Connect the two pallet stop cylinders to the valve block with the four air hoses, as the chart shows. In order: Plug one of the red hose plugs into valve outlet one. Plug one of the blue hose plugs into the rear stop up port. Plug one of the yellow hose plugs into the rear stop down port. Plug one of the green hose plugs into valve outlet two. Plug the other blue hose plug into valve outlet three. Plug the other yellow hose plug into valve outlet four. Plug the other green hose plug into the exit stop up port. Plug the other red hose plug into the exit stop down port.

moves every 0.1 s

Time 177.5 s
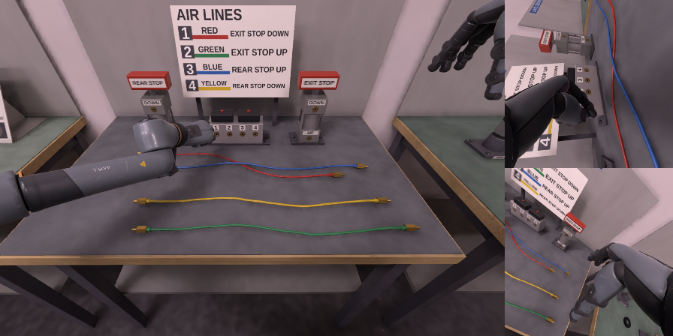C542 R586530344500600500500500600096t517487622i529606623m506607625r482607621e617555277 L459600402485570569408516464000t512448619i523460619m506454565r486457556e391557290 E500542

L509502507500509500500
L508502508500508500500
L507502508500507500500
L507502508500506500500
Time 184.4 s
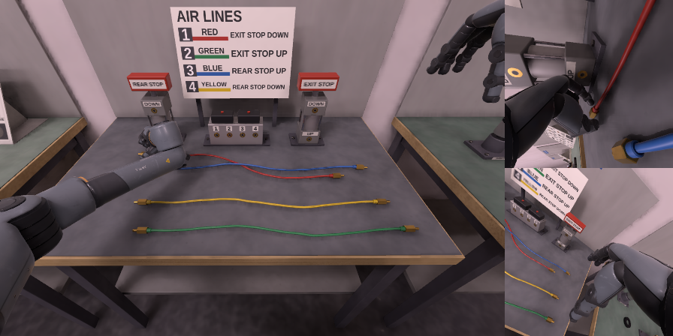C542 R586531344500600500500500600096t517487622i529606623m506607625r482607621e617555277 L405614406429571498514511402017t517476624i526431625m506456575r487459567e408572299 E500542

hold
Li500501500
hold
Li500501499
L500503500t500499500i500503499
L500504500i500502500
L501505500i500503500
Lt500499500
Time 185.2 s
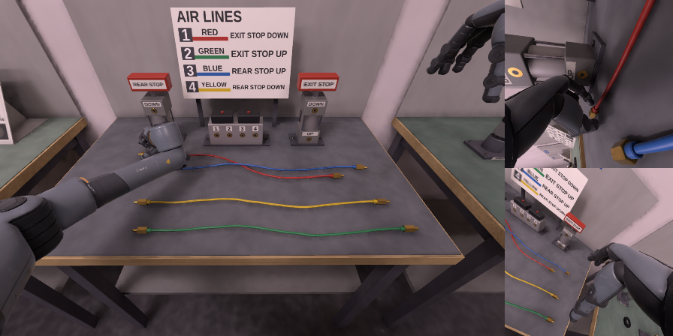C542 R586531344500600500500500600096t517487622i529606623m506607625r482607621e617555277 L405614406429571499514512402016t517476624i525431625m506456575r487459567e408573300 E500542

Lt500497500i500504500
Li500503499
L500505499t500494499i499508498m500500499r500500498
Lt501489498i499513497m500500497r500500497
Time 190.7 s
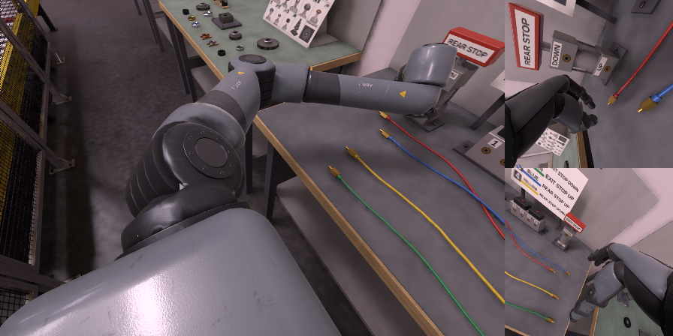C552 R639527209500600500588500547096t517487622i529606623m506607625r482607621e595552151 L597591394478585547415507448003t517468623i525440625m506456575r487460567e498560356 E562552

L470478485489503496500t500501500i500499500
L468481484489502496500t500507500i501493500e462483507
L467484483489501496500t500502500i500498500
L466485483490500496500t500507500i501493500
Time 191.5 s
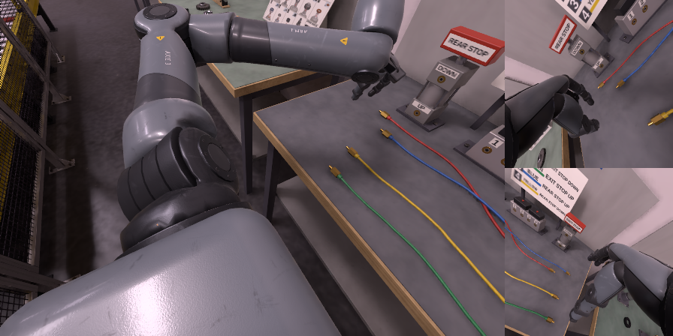C552 R639527209500600500588500547096t517487622i529606623m506607625r482607621e595551151 L568578378491597521413503450017t517477623i526430625m506456575r487460567e462540356 E562552

L464491481490501496500t500501500i500499500
L464494481490501497500t500507500i501494500e467419455
L464495481490500497500t500501500i500499500
L466495484491500496500t500507500i501493500
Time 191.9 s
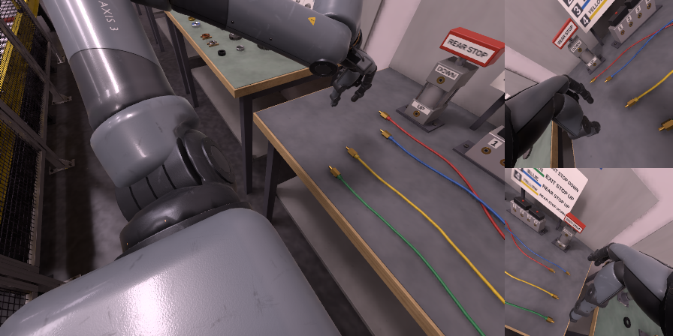C552 R639527209500600500588500547096t517487622i529606623m506607625r482607621e595552152 L552576370496600508413501451024t517482623i526426625m506456575r487460567e448509339 E562552

L470496485493500497500t500501500i500499500
L475498488494500498500t500506500i501494500
L480499491495500498500t500507500i501493500e485494480
L486499494497500499500t500507500
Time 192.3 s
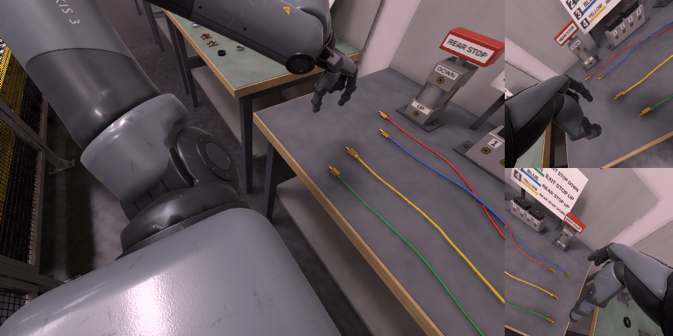C552 R639527209500600500588500547096t517487622i529606623m506607625r482607621e595552151 L542575364500600501413501451034t517488623i527419625m506456575r487460567e440500324 E562552

L491499497498500500500e491504495
L496500499
R500500500
hold
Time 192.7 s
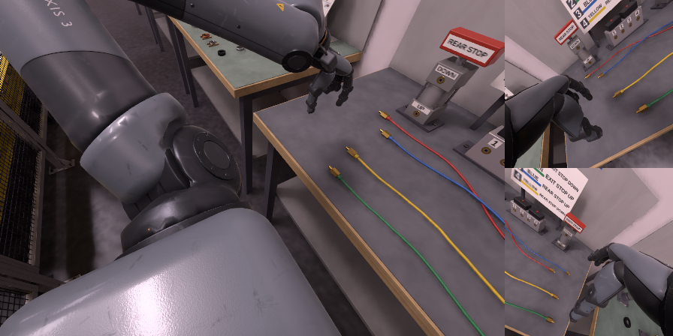C552 R639527209500600500588500547096t517487622i529606623m506607625r482607621e595552151 L541575364500600500413500451038t517491623i527416625m506456575r487460567e438501322 E562552

hold
hold
B500500503
B500500510
L500500500 B500500518
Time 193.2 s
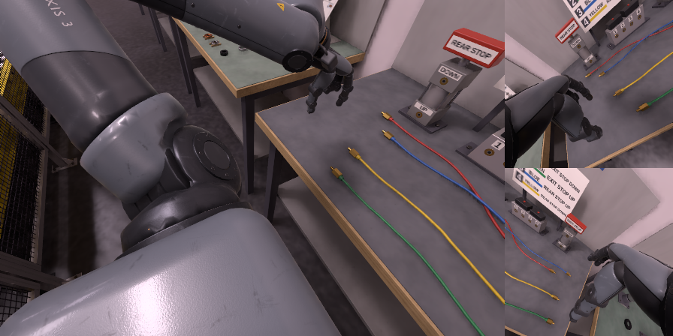C552 R639527209500600500588500547096t517487622i529606623m506607625r482607621e594552151 L541575364500600500413500451038t517491623i527416625m506456575r487460567e439501323 E562552

B500500527
B500500534
R500500502 L499500500 B500500541
L498500500 B500500547
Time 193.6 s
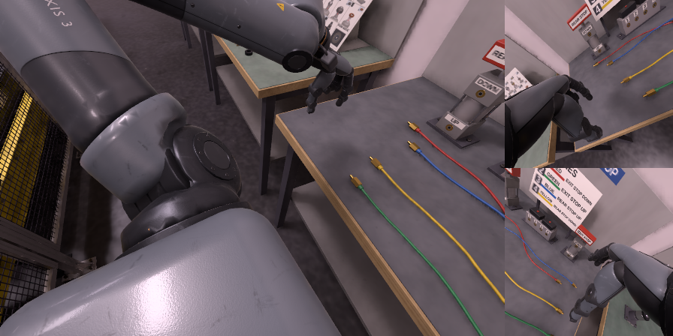C552 R639527210500600500588500547096t517487622i529606623m506607625r482607621e593552149 L541575364500600500413500451038t517491623i527416625m506456575r487460567e440501323 E562552

B500500552
B500500558
B500500564
B500500569
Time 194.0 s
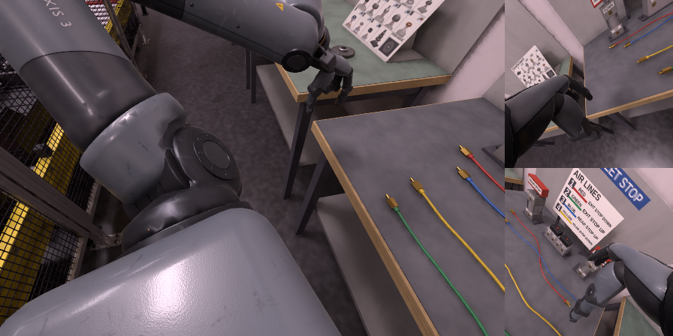C552 R639527210500600500588500547096t517487622i529606623m506607625r482607621e593552149 L540575364500600500413500451038t517491623i527416625m506456575r487460567e440501323 E562552

R499499501 L499500501e502497498 B500500573
B500500576
B500500580
R500500500 B500500582
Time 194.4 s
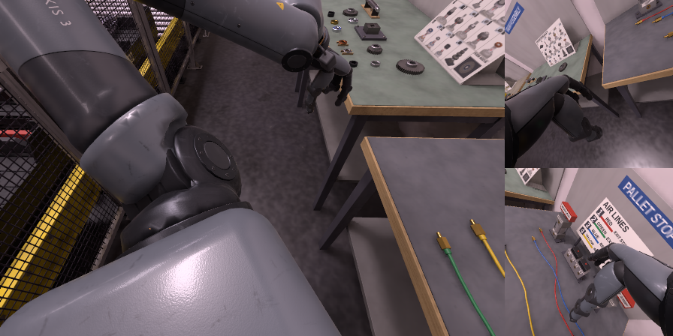C552 R639527210500600500588500547096t517487622i529606623m506607625r482607621e592552148 L540575364500600499413500451038t517491623i527416625m506456575r487460567e441500323 E562552

B500500583
B500500583
B500500583
B500500582
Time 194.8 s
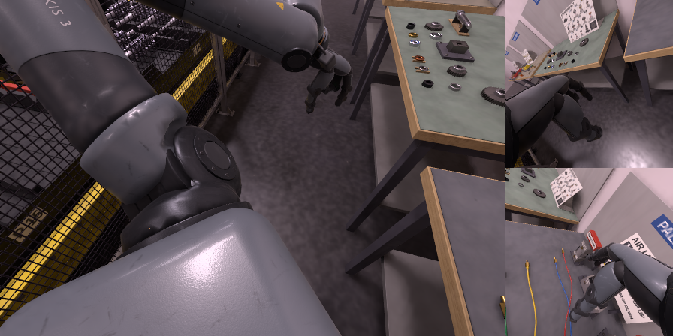C552 R639527210500600500588500547096t517487622i529606623m506607625r482607621e592552148 L540575364500600499413500451038t517491623i527416625m506456575r487460567e441500323 E562552

B500500580
B500500578
B500500574
B500500570
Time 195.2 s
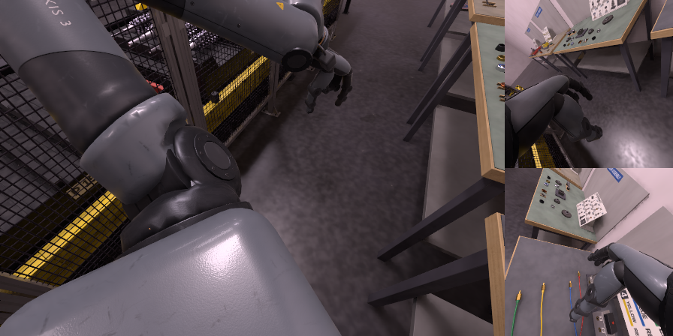C552 R639527210500600500588500547096t517487622i529606623m506607625r482607621e593552149 L540575364500600499413500451038t517491623i527416625m506456575r487460567e441500323 E562552

B500500566
B500500561
B500500555
B500500548
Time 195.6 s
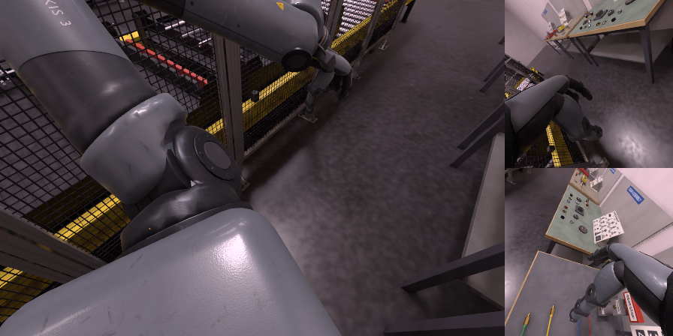C552 R639527210500600500588500547096t517487622i529606623m506607625r482607621e594552149 L540575364500600499413500451038t517491623i527416625m506456575r487460567e440500322 E562552

R500500499 L501500499 B500500542
B500500535
R500500499 B500500527
R500500499 B500500520
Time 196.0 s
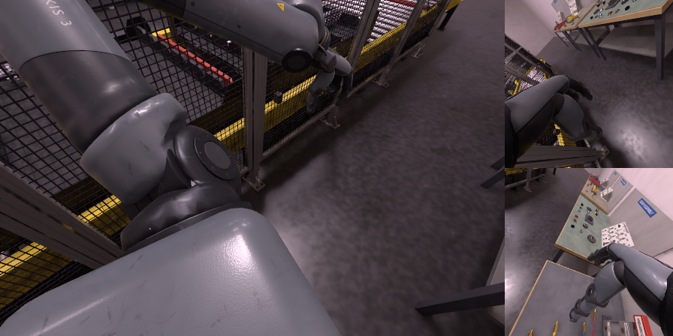C552 R639527210500600500588500547096t517487622i529606623m506607625r482607621e594552151 L540575364500600500413500451038t517491623i527416625m506456575r487460567e439500322 E562552

R500500498 B500500512
L501499499e498504504
B506500500
B517500500
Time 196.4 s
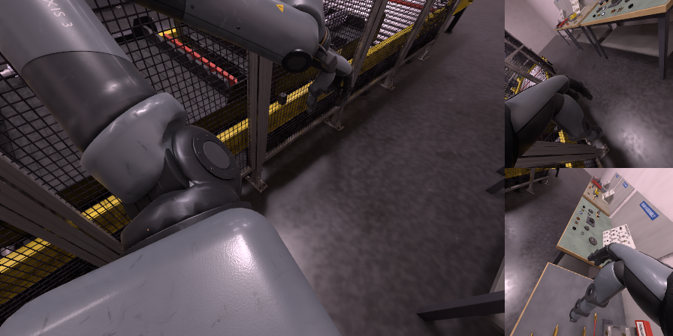C552 R639527209501600500588499547096t517487622i529606623m506607625r482607621e595552151 L541575364500600500413500451038t517491623i527416625m506456575r487460567e438501323 E562552

B529500500
R505503503 B540500500
B549500500
B556500500
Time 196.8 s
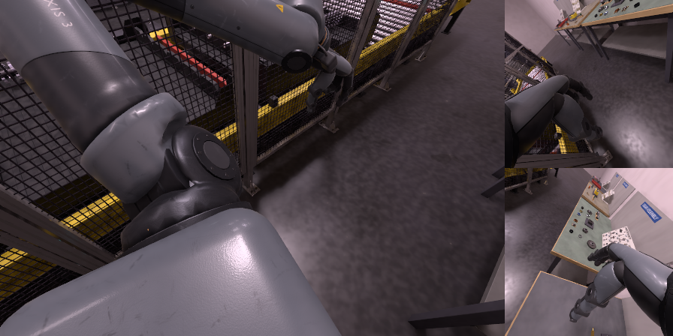C552 R639527209500600500588500547096t517487622i529606623m506607625r482607621e592552150 L541575364500600500413500451038t517491623i527416625m506456575r487460567e435501321 E562552

B561500500
B564500500
B564500500
B562500501
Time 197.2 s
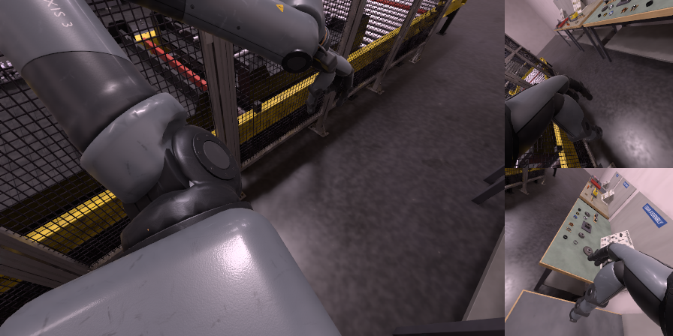C552 R639528209500600500588500547096t517487622i529606623m506607625r482607621e591552149 L541575364500600500413500451038t517491623i527416625m506456575r487460567e434501321 E562552

B558500501
B551500501
B542500500
L498499499 B532500500
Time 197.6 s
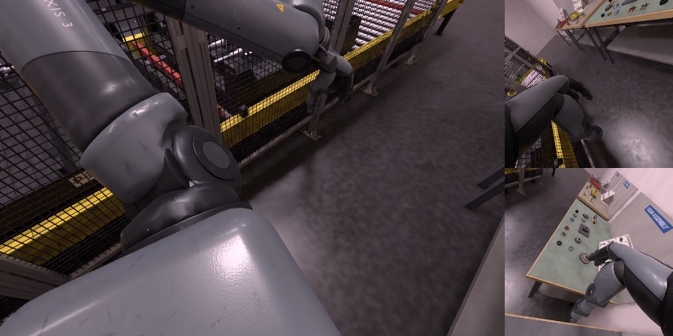C552 R639528209500600500588500547096t517487622i529606623m506607625r482607621e592552150 L540576363500600499413499451038t517491623i527416625m506456575r487460567e435501321 E562552

B521500500
hold
B501500496
B499500488
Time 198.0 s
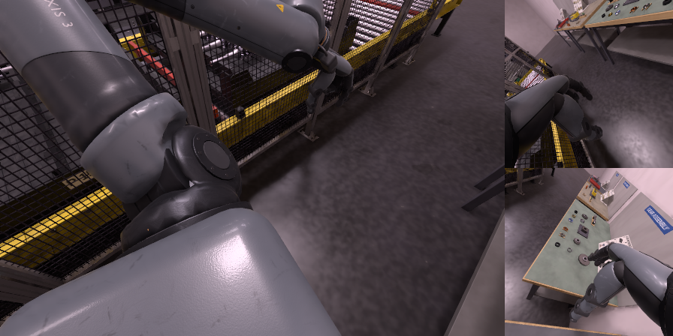C552 R639527209500600500588500547096t517487622i529606623m506607625r482607621e595552152 L541575364500600500413500451038t517491623i527416625m506456575r487460567e438501322 E562552

B500500477
R502501499 B500500467
L503501500 B500500459
B500500452
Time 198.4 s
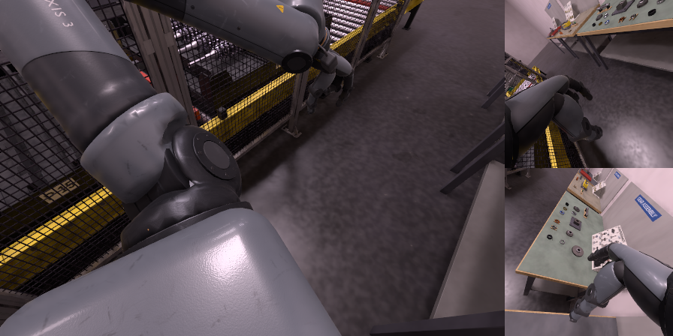C552 R639528209500600500588500547096t517487622i529606623m506607625r482607621e596552153 L541576363500600499413500451038t517491623i527416625m506456575r487460567e436501322 E562552

L500499499 B500500446
R499499499 L500499499 B500500439
R500500499 B500500433
B500500428
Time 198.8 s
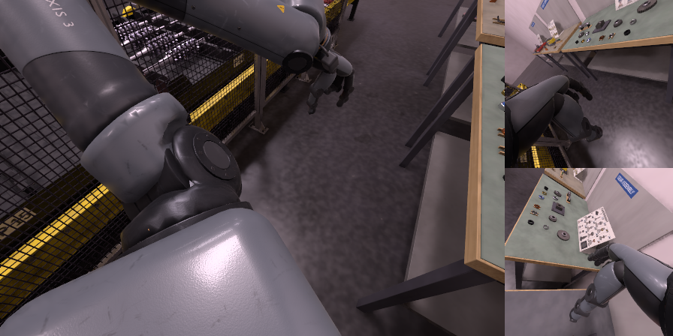C552 R639527209500600500588500547096t517487622i529606623m506607625r482607621e597552154 L541576363500600499413500451038t517491623i527416625m506456575r487460567e435501321 E562552

B500500425
B500500421
B500500419
L500500500 B500500419
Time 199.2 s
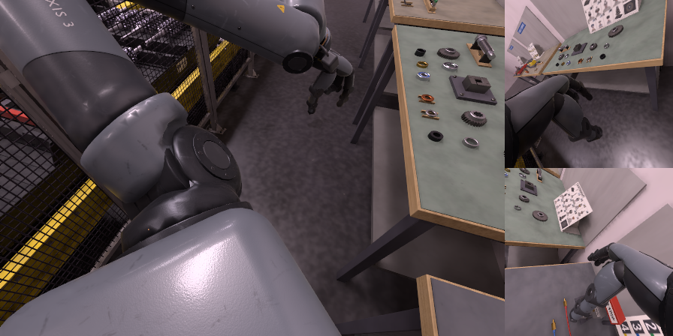C552 R639527209500600500588500547096t517487622i529606623m506607625r482607621e597552154 L541575363500600500413500451038t517491623i527416625m506456575r487460567e435501321 E562552

B500500419
B500500420
B500500423
B500500428
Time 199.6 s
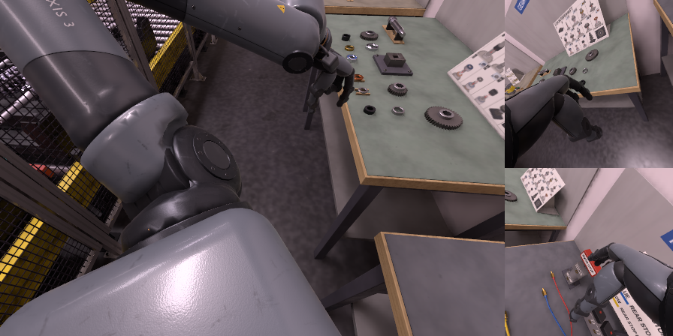C552 R639528209500600500588500547096t517487622i529606623m506607625r482607621e597552154 L541575363500600500413500451038t517491623i527416625m506456575r487460567e435502322 E562552

B500500432
B500500438
B500500444
B500500452
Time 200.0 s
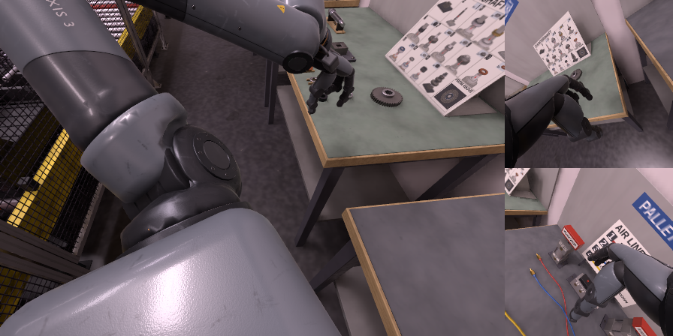C552 R639528209500600500588500547096t517487622i529606623m506607625r482607621e596552153 L541575363500600500413500451038t517491623i527416625m506456575r487460567e436502322 E562552

B500500460
R500500501 B500500468
L499500501 B500500477
B500500487
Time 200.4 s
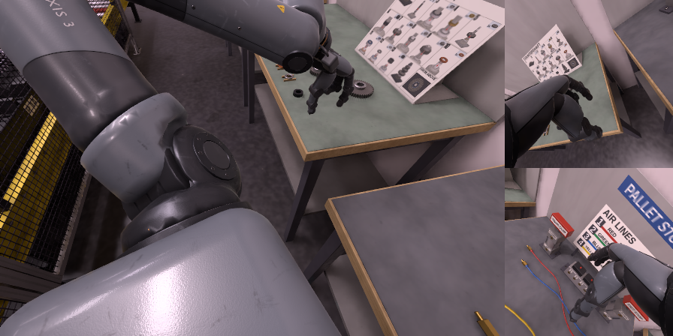C552 R639528209500600500588500547096t517487622i529606623m506607625r482607621e595552152 L541575364500600500413500451038t517491623i527416625m506456575r487460567e438501323 E562552

R499499502 L498500501
hold
hold
hold
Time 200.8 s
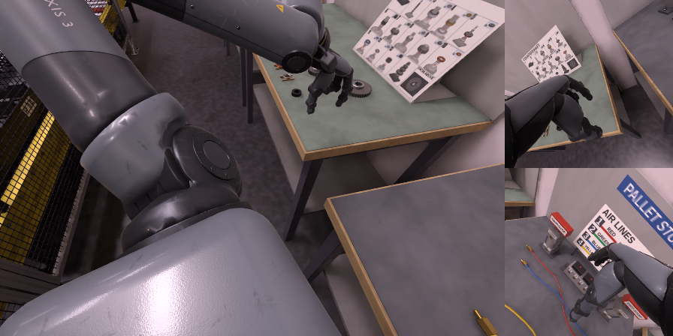C552 R639527209500600500588500547096t517487622i529606623m506607625r482607621e595552151 L541576364500600500413500451038t517491623i527416625m506456575r487460567e438501323 E562552

hold
hold
E492499
E473497
